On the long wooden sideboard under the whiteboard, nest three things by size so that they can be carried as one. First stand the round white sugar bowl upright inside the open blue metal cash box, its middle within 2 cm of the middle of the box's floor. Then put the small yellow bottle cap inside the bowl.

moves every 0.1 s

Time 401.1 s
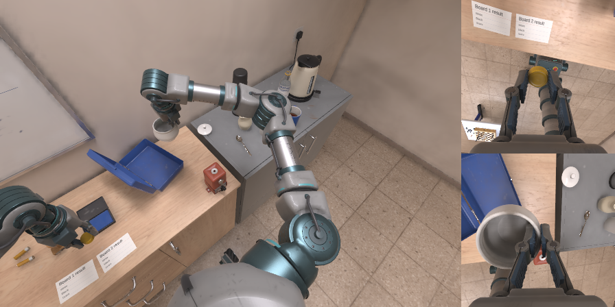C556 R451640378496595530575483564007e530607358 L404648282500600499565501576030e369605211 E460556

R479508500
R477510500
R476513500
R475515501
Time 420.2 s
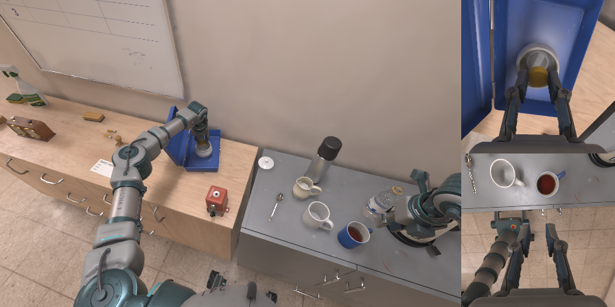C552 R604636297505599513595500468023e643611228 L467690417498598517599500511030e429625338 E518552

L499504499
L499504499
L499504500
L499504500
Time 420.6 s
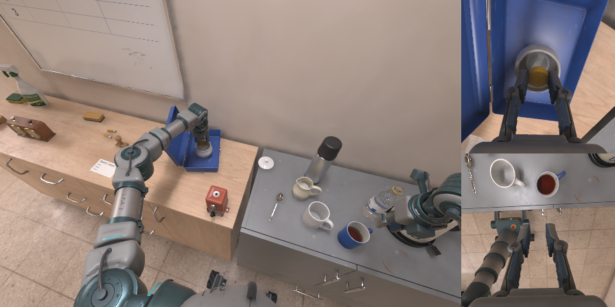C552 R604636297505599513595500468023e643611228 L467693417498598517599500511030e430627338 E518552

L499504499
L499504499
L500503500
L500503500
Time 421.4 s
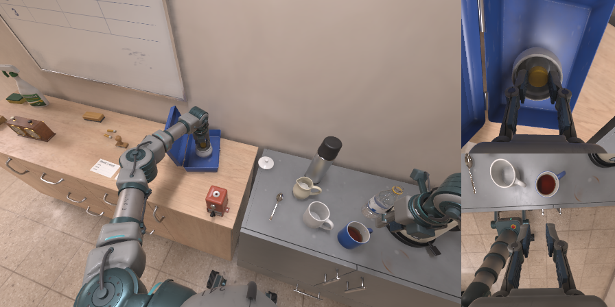C552 R604636297505599513595500468023e643611228 L467698418498598517599500511030e432629338 E518552

L499504499
L499503499
L499503500
L499504500
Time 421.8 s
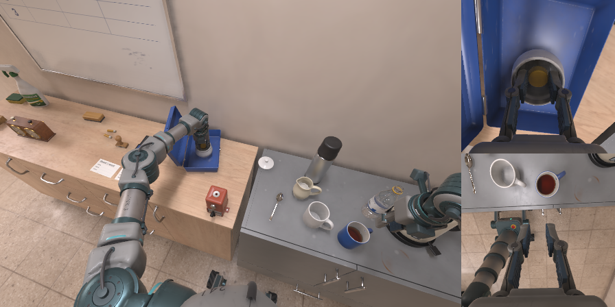C552 R604636297505599513595500468023e643611228 L467700419498598517599500511030e434630338 E518552

L500504499
L499504499
L499504499
L499503499
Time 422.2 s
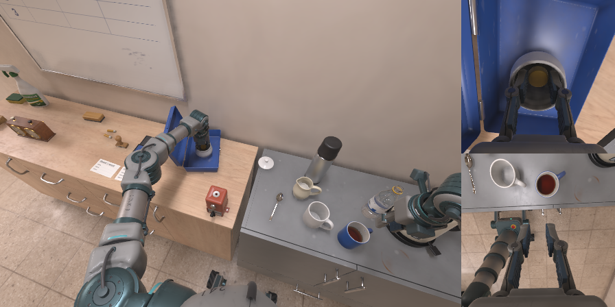C552 R604636297505599513595500468023e643611228 L467703419498598517599500511030e435632338 E518552

L499503500
L500503500
L500502499
L499501498
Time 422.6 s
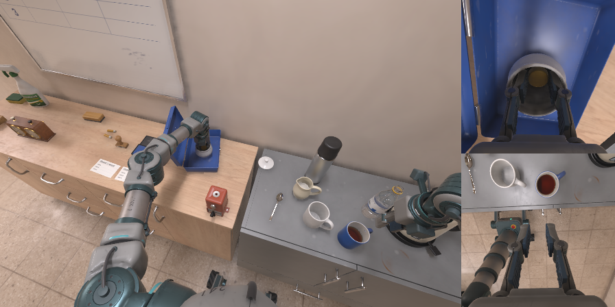C552 R603636297505599513595500468023e643611228 L467705419498598517599500511030e436633338 E518552

L499501498
hold
hold
L499498499
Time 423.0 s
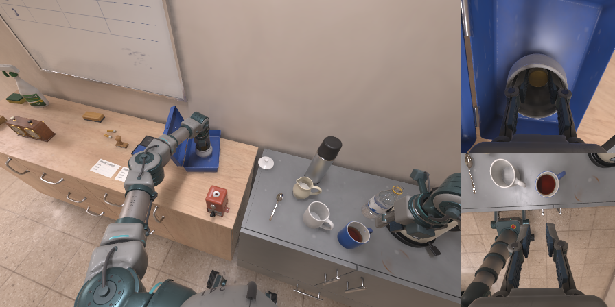C552 R603636297505599513595500468023e643611228 L467705419498598517599500511030e437633338 E518552

hold
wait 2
L499499498
L499501499
L499502499
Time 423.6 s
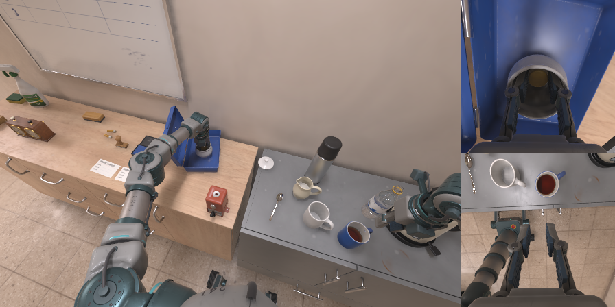C552 R604636297505599513595500468023e643611228 L467706420498598517599500511030e437634338 E518552

hold
L499499498
hold
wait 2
L499499498500499500514
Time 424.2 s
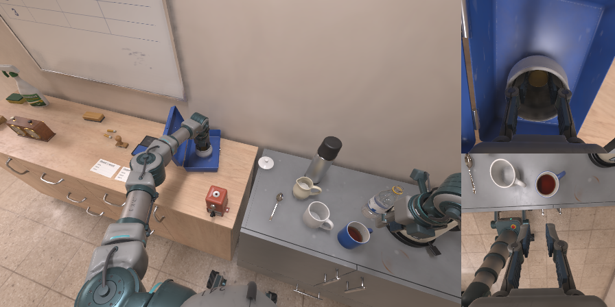C552 R603636297505599513595500468023e643611228 L467706420498598517599500511030e437634338 E518552

L499499498500499500505
hold
hold
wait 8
L500497498
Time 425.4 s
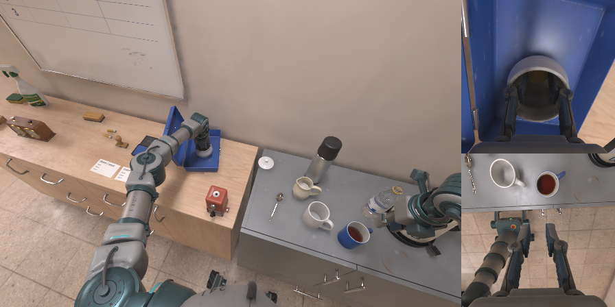C552 R604636297505599513595500468023e643611228 L467707420498598517599500512034e438634338 E518552

L500495497
L500491497
L499488497
L499486496
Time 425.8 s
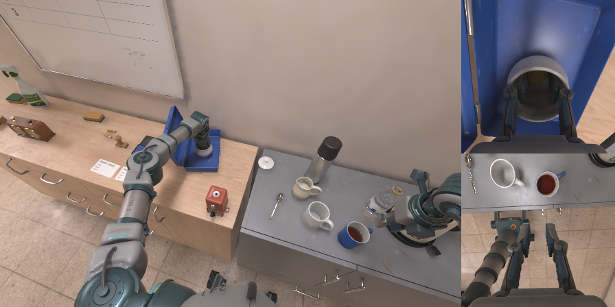C552 R603636297505599513595500468023e643611228 L467704419497598517599500512034e436633338 E518552

L500484496
L500482496
L499482496
L500480495
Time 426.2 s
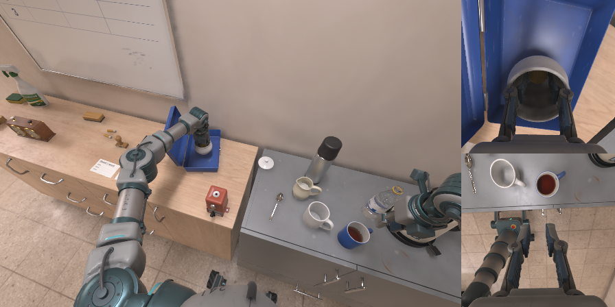C552 R603636297505599513595500468023e643611228 L467698418497598518599500512034e432629338 E518552

L500479495
L500479495499501499500
L500480495
L500479494498500500500
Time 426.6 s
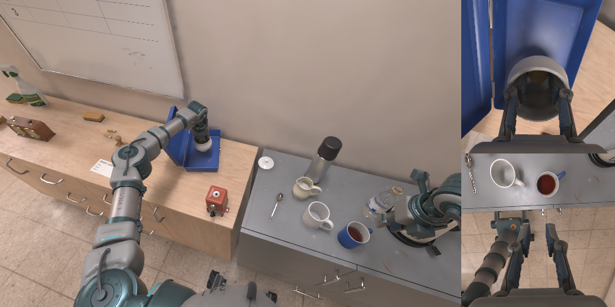C552 R604636297505599513595500468023e643611228 L467689416498599516599500511034e429625337 E518552

L500477493
L501475492498500499500
L501474490497500499511
L502472489497500500500
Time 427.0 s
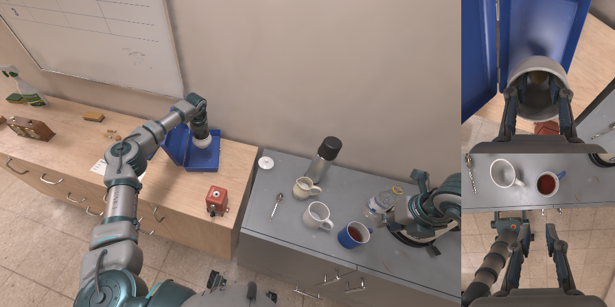C552 R604636297505599513595500468023e643611228 L468678413499599513599500511034e426620337 E518552

L503472488497500500521
L504471487497500500500
L504472485497500500530
L504472484497500499500
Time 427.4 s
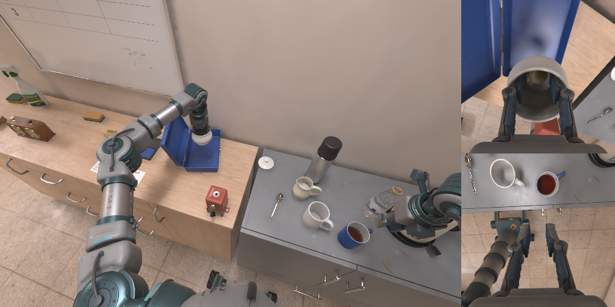C552 R604636297505599513595500468023e643611228 L470666407499600509599500511036e424615337 E518552

L505473483497500499539
L506474482497500500500
L506476481497500500540
L506478481497500499540
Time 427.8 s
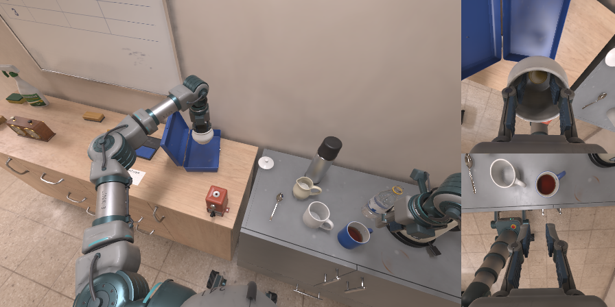C552 R604636297505599513595500468023e643611228 L472657401499600505599500511037e421611336 E518552

L506480481497500499540
L506482482497500500540
L507485483497500500540
L507486484498500500540
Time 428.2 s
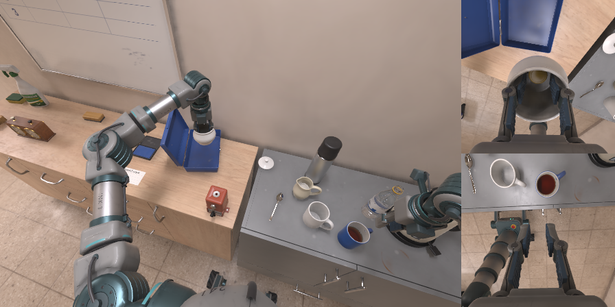C552 R604636297505599513595500468023e643611228 L476649392500600501599500511037e420608335 E518552

L505488486498500500540
L502493491499500500540
L500497496500500499540
L499498499500500499540
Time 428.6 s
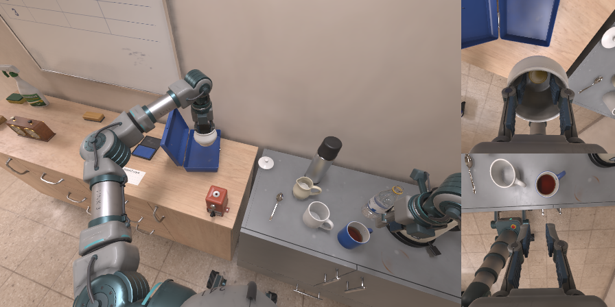C552 R604636297505599513595500468023e643611228 L477647390500600500599500511037e419607335 E518552

L499498499499500500540
L500498499499500500540
L500498499500500500540
L499498499500500500540
L499498499500500500540
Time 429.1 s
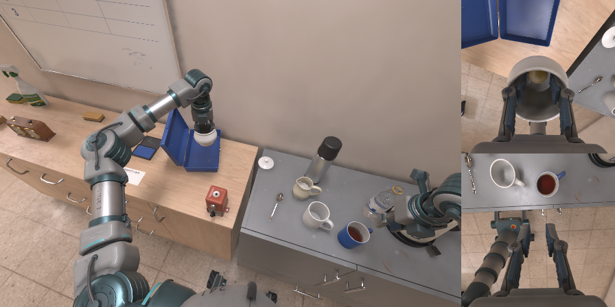C552 R604636297505599513595500468023e643611228 L477647390500600500599500511037e419607335 E518552

L499498498500500500540
L499498498500500500540
L499498499500500500540
L499499501501500500540
L498501504501500500540
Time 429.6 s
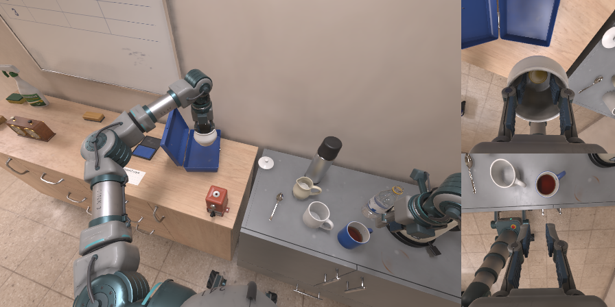C552 R604636297505599513595500468023e643611228 L477648390500600500599500511037e420607335 E518552

L497503506501500500540
L497505507501500500540
L497506508501500500540
L497507510501500500540
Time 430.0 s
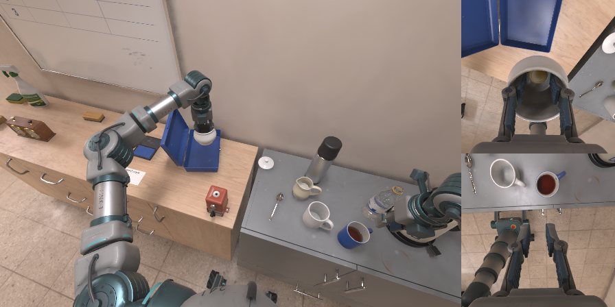C552 R604636297505599513595500468023e643611228 L476650393500600501599500511037e421608335 E518552

L496508511501500500540
L495509512502500500540
L494511513502500500540
L494512514502500500540
